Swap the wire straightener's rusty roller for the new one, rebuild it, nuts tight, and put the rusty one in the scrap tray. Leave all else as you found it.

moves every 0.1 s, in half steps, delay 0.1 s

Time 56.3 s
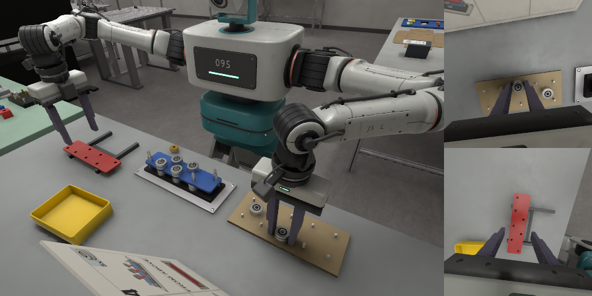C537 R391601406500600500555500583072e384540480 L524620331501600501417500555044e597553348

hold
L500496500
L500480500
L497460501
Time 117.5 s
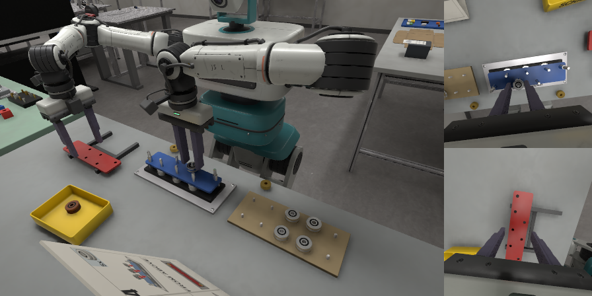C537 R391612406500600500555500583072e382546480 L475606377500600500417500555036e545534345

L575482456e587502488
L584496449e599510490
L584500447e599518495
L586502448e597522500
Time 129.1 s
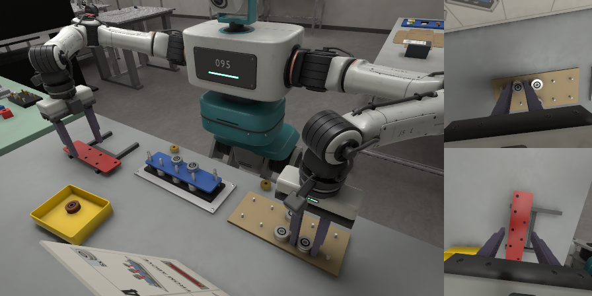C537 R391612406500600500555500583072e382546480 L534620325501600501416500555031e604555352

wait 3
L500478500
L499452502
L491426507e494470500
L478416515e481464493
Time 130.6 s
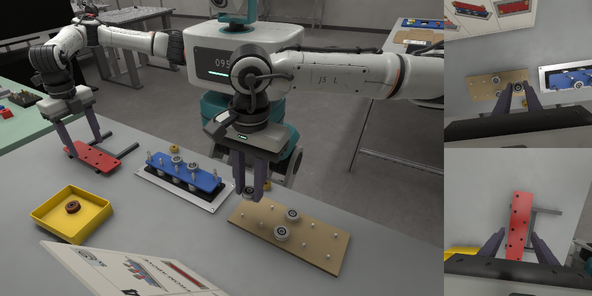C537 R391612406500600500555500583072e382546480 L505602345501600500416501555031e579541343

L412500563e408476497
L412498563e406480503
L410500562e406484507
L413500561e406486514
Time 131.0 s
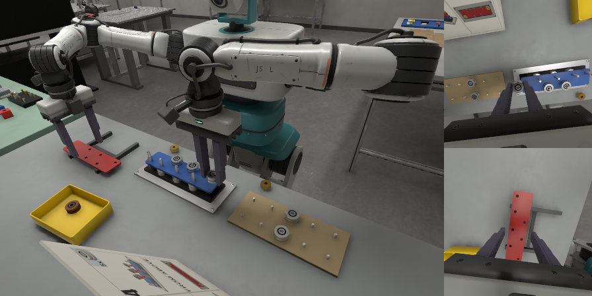C537 R391612406500600500555500583072e382546480 L486602359501600500416501555031e559537342

L415500561e408490521
L419502556e415494525
L441510541e438500519
L469518523e468506508
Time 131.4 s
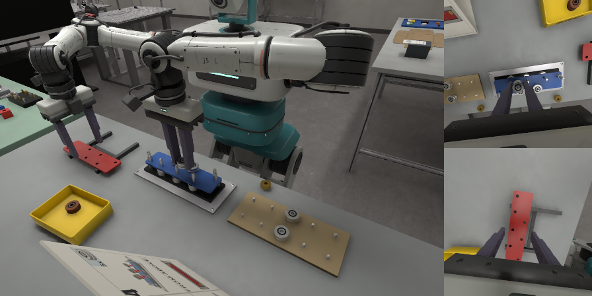C537 R391612406500600500555500583072e382546480 L466602373501600500416501555031e535534348

L489516507
L497506501
hold
hold
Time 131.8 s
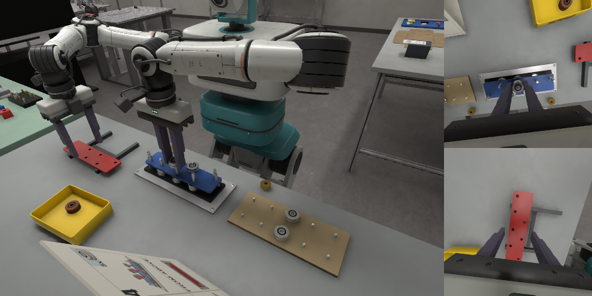C537 R391612406500600500555500583072e382546480 L463605375501600500416500555031e533535348

hold
L500500500
L500504500
L500510500
L500518500
L500528500
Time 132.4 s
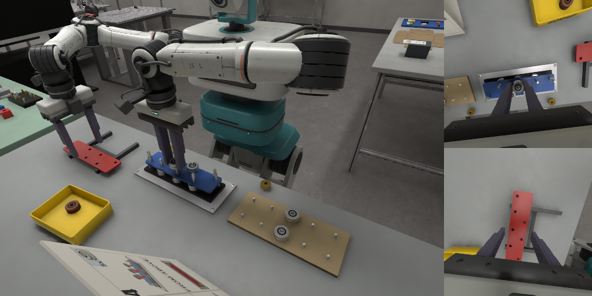C537 R391612406500600500555500583072e382546480 L463606375501600500416500555031e533536348

L500534500
L500526500
L500514500
hold
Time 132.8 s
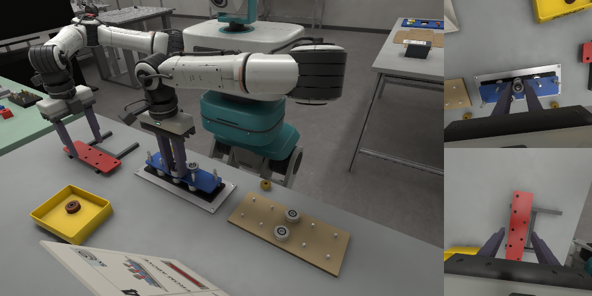C537 R391612406500600500555500583072e382546480 L463612375501600500417500555031e532539347

hold
L500502500500500500514
L500502500500500500505
hold
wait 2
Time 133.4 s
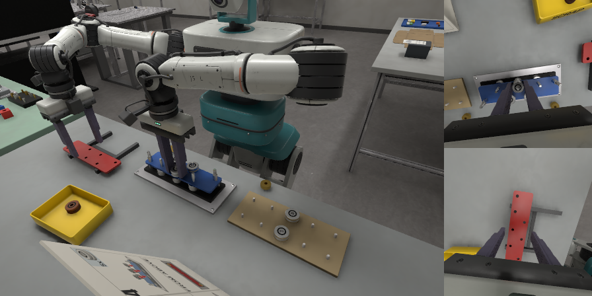C537 R391612406500600500555500583072e382546480 L463613375500600500417500555041e532539347

hold
L500488500
L500466500e504480506
L515454493e520474503
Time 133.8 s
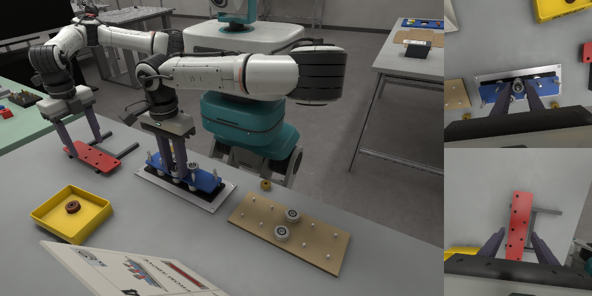C537 R391612406500600500555500583072e382546480 L463612375501600500417500555036e532539347

L543454479e549478492
L569466467e574488483
L586484460e590500479
L594496455e600508480
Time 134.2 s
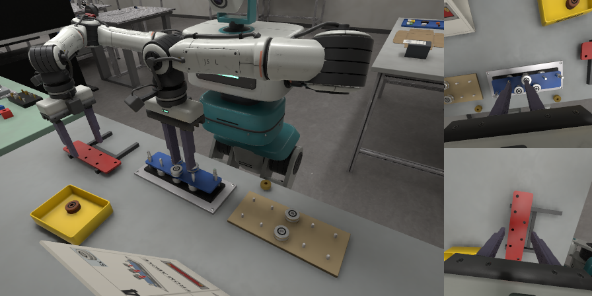C537 R391612406500600500555500583072e382546480 L474602370500600500416500555036e548535344

L597500453e606512486
L598502456e604518494
L598502456e603520502
L599500454e604520511
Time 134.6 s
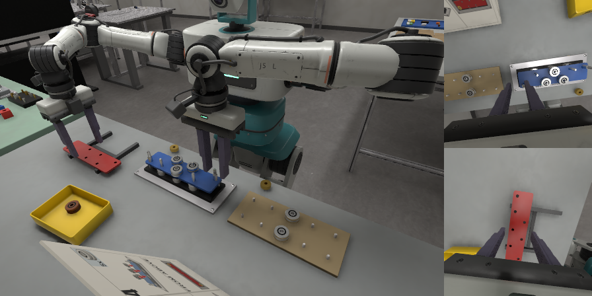C537 R391612406500600500555500583072e382546480 L493602361500600500416499555036e566537342

L599500454
L599500454
L597500453
L591512458
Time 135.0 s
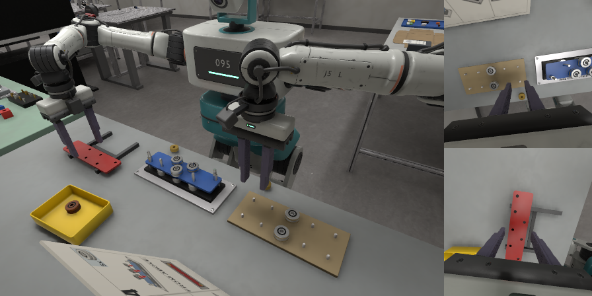C537 R391612406500600500555500583072e382546480 L517602350500600501416499555036e594545348

L581532463
L559546472
L531548485
L508536496
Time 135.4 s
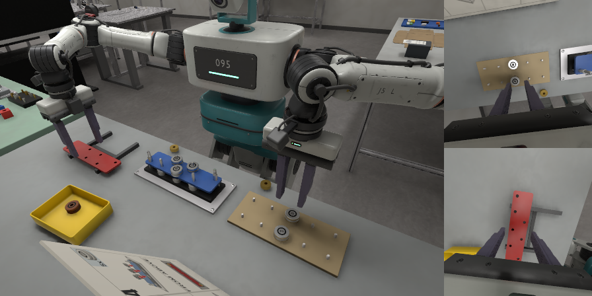C537 R391612406500600500555500583072e382546480 L531608344500600501416499555036e605552353

L500516500
hold
hold
L498516499e502498501
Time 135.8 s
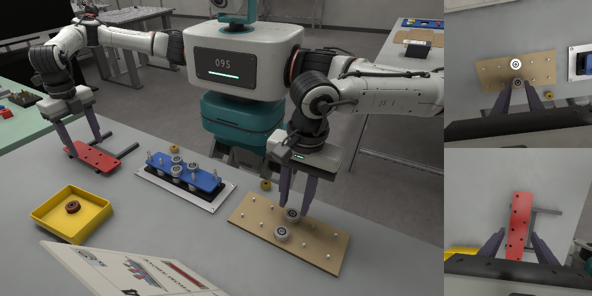C537 R391612406500600500555500583072e382546480 L532613343501600501417500555036e606554354

L498532499e502502501
L500536500e502506501
L500528500
L500516500
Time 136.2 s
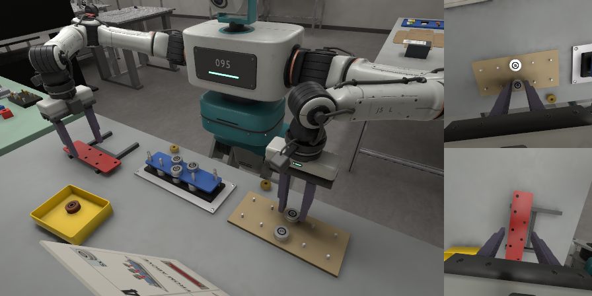C537 R391612406500600500555500583072e382546480 L532618343501600501417500555036e606554354

hold
hold
L501500498500500500464
hold
L500500500
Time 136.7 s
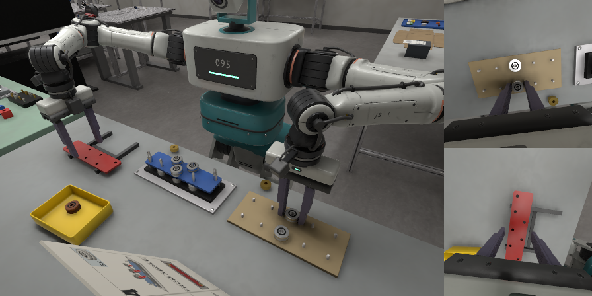C537 R391612406500600500555500583072e382546480 L532620343501600501417500555036e606555354

hold
hold
hold
L500476500
L497450501
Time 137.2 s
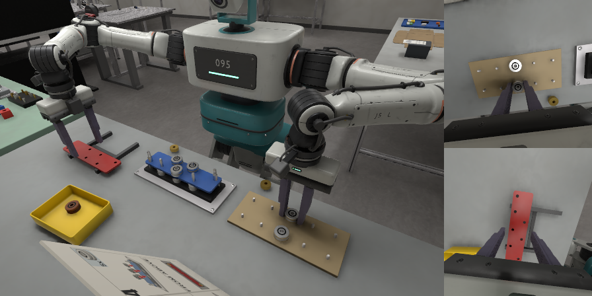C537 R391612406500600500555500583072e382546480 L532620343501600501417500555031e606555354

L487426506
L474414514
L444436527
L418468541e423452467
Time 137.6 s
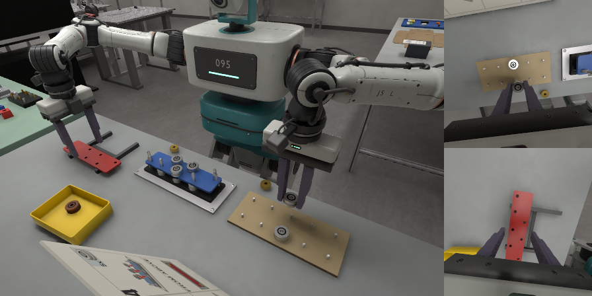C537 R391612406500600500555500583072e382546480 L528604345500600500416500555031e599548350

L402490548
L401498548
L402502548
L402500548e397472485
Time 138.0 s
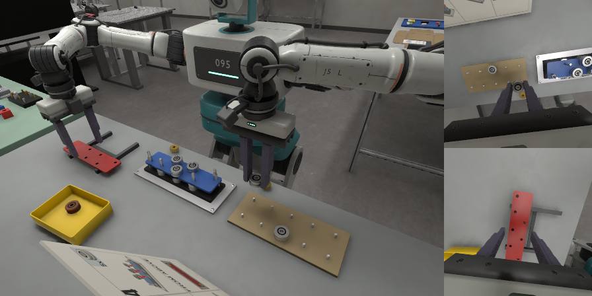C537 R391612406500600500555500583072e382546480 L510602354502600500417501555031e583541345

L400500550e396472493
L400500550e394476501
L400500550e394484507
L401500548e395488516
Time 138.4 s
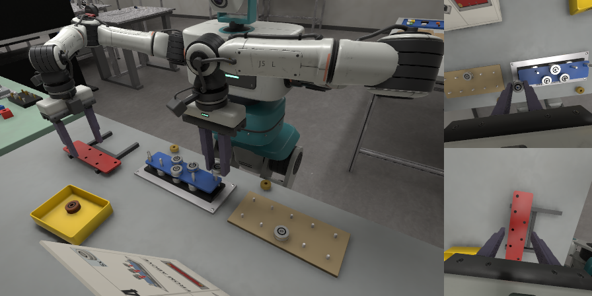C537 R391612406500600500555500583072e382546480 L488602365502600500417501555031e559535343

L401500548e397492523
L401500548e400494531
L402500548e405496536
L408502544e412502539
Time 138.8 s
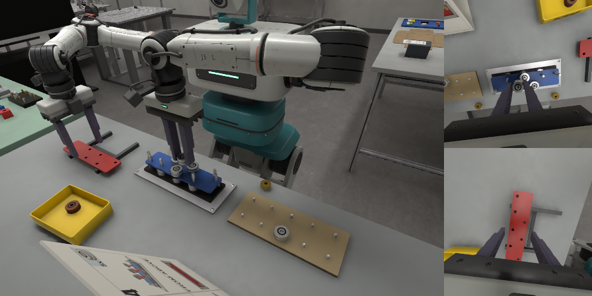C537 R391612406500600500555500583072e382546480 L464602377502600501416501555031e530533350

L434512530e439508528
L462522516e468512514
L483516505
hold
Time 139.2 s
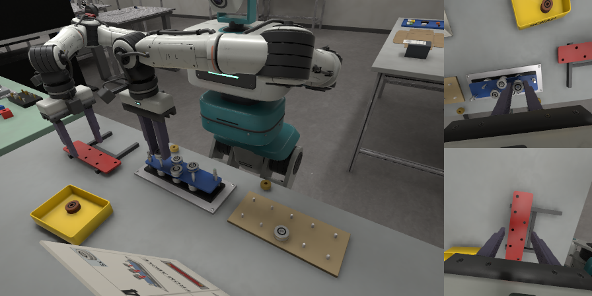C537 R391612406500600500555500583072e382546480 L452605383501600500417501555031e521535355

hold
hold
L501502498
L500504500
L502510501
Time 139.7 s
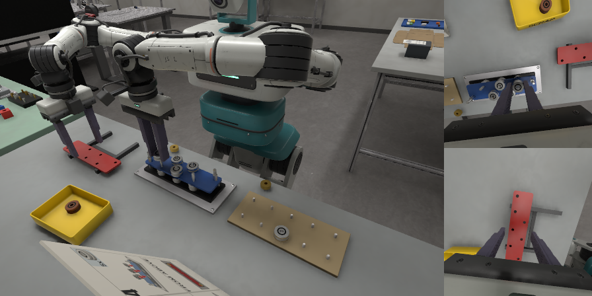C537 R391612406500600500555500583072e382546480 L452605383501600500416500555031e521535354

L502516501
L500526500
L500534500
L500528500
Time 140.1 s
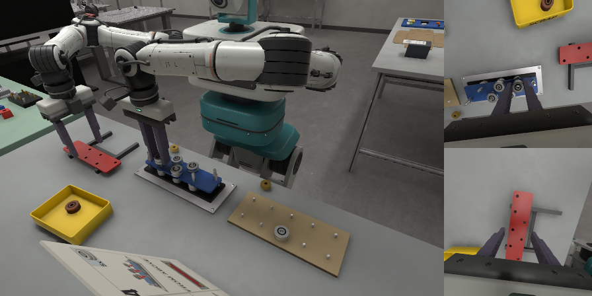C537 R391612406500600500555500583072e382546480 L452610383501600500417500555031e520538353

L500514500
L500504500
hold
hold
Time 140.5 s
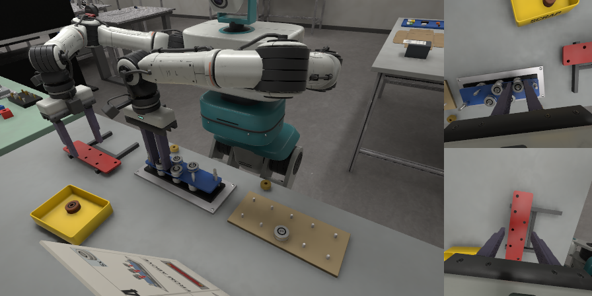C537 R391612406500600500555500583072e382546480 L452612383501600500417500555031e520539353

L500502500500502500514
L500502500500502500505
L500502500500500500500
hold
hold
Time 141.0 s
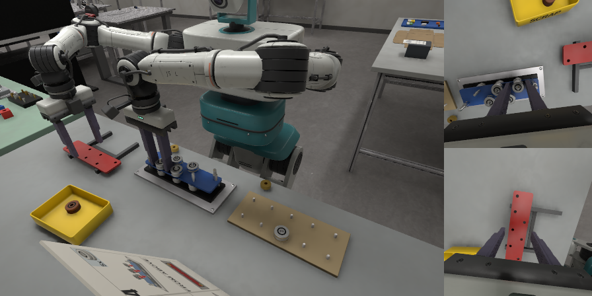C537 R391612406500600500555500583072e382546480 L452613383501600500417500555036e520539353

hold
L500488500
L500466500e504478506
L514452490
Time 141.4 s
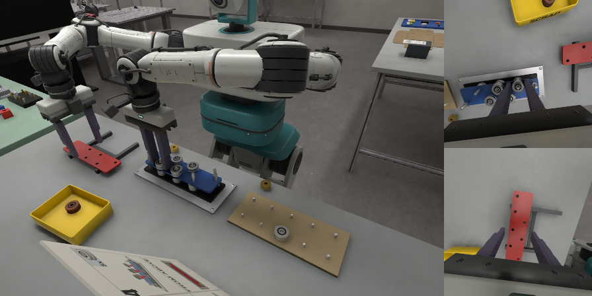C537 R391612406500600500555500583072e382546480 L452609383501600500417500556036e521537354

L540454472
L563468454
L579484443e587494465
L588496437e595500465
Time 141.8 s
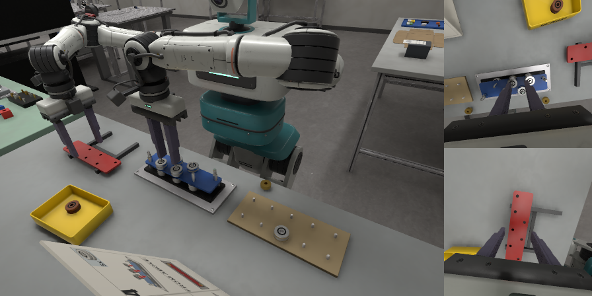C537 R391612406500600500555500583072e382546480 L462602376500600500417500556036e530534350

L590500436e597506471
L590502436e597512477
L588500437e597514483
L588500437e594516491
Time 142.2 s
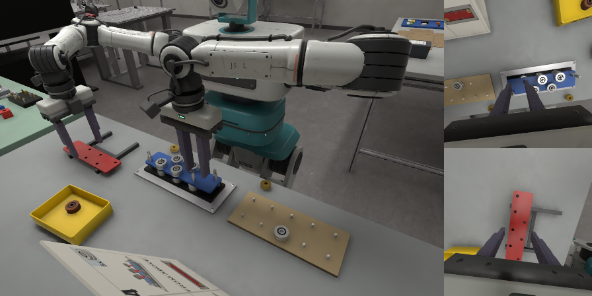C537 R391612406500600500555500583072e382546480 L483602360500600501417499555036e557536343

L590500438e596518498
L590500438e594522503
L588500436e588520510
L588502436e586522515
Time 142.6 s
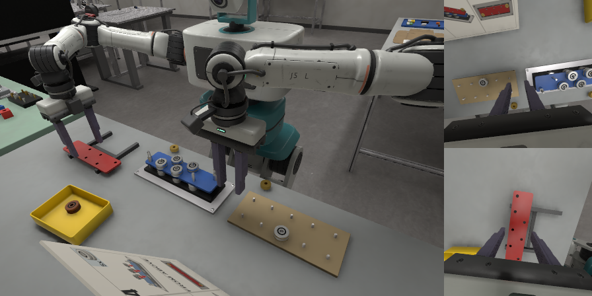C537 R391612406500600500555500583072e382546480 L501602348500600501417499556036e573540343

L588500437e580522520
L584510441
L574532445
L554546462
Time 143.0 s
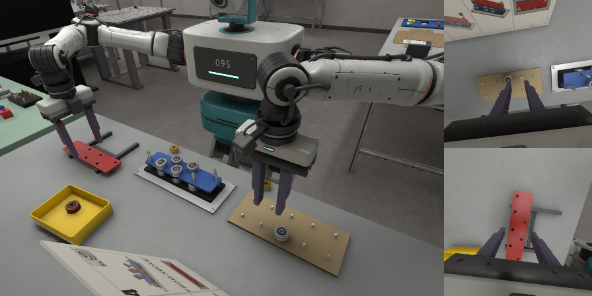C537 R391612406500600500555500583072e382546480 L519604335500600501417499555036e591545347

L526548481
L506536496
hold
L500502500
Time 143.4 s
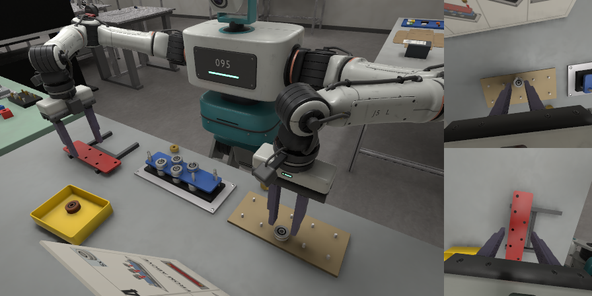C537 R391612406500600500555500583072e382546480 L525613331501600501417500556036e597551348

hold
hold
L500518500
L500534500
L500536500
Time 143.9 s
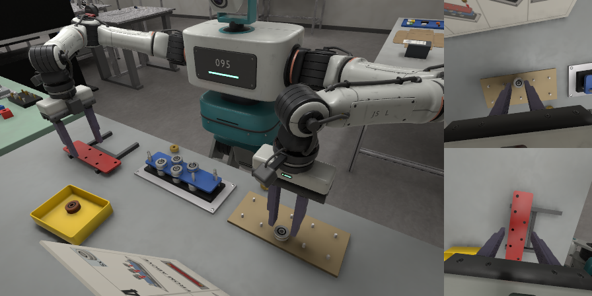C537 R391612406500600500555500583072e382546480 L525615331501600501417500556036e597552348

L498528499
L500524500500500500464
hold
hold
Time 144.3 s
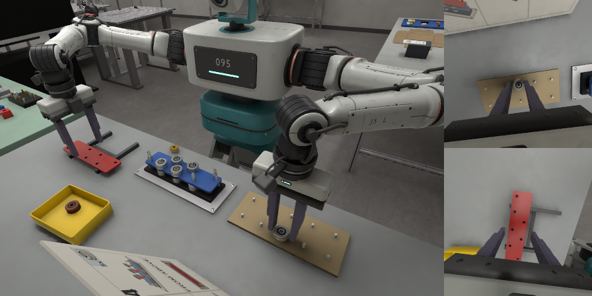C537 R391612406500600500555500583072e382546480 L525617331499600500417499556035e598553348

hold
hold
hold
hold
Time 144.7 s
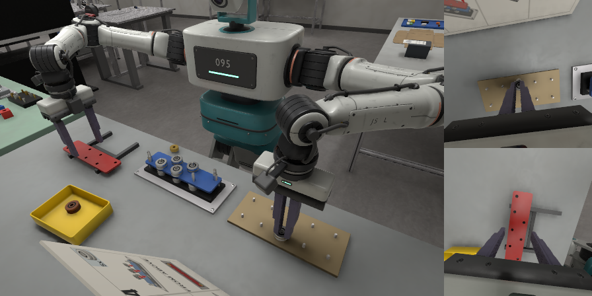C537 R391612406500600500555500583072e382546480 L525617331499600500417500555000e598553348

hold
hold
hold
L499504504e500494500
L499484504503500499540e497484501
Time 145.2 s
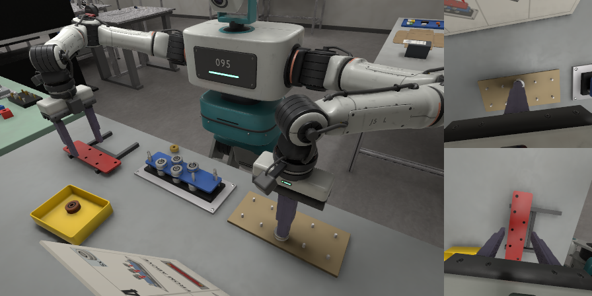C537 R391612406500600500555500583072e382546480 L525617331500600500417500555000e598552348

L497476501500500500540e497488501
L500478500500500500540
L500490500500500500538
hold
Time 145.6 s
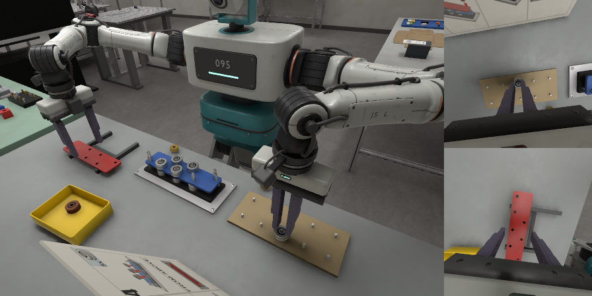C537 R391612406500600500555500583072e382546480 L524613331501600500417500556038e597551348

hold
L500516500
L498530499
L500534500
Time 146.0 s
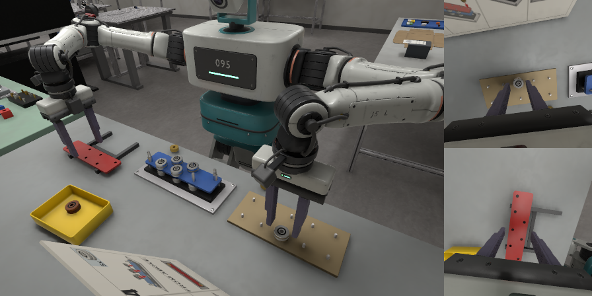C537 R391612406500600500555500583072e382546480 L524615331501600500417500556044e597551348

L500528500
L500514500
hold
hold
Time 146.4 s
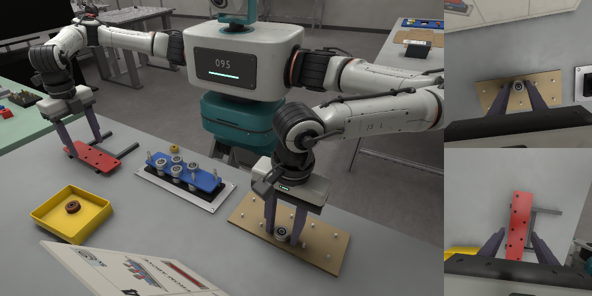C537 R391612406500600500555500583072e382546480 L524620331501600500417500556044e597553348

L500502500500500500460
L500502500500500500460
L500500500500500500460
L500500500500500500469
hold
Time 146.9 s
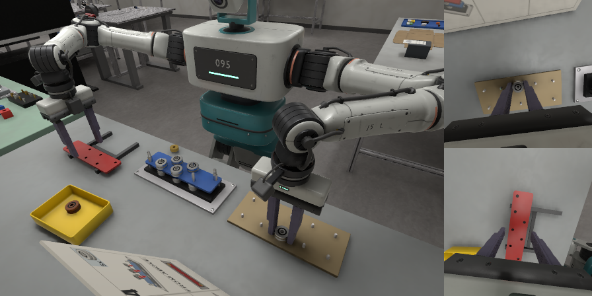C537 R391612406500600500555500583072e382546480 L524620331501600500417500556031e597553348

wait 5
L500478500
L497454501
L492430506
L481418512e480462497
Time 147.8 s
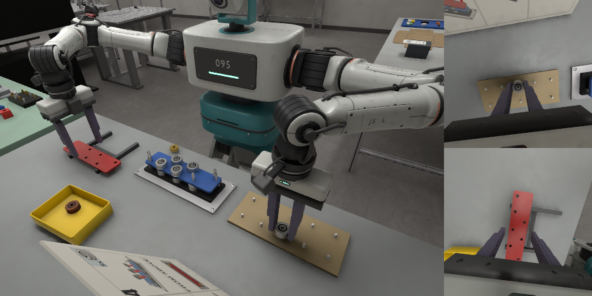C537 R391612406500600500555500583072e382546480 L524614332500600500417500555031e596550348

L456434533
L432462550
L420486559
L417496562
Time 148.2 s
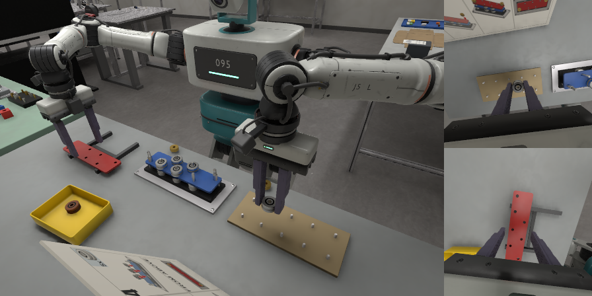C537 R391612406500600500555500583072e382546480 L515602338501600500417501555031e589544346

L416500564e420472487
L415500561
L415500561
L415500561
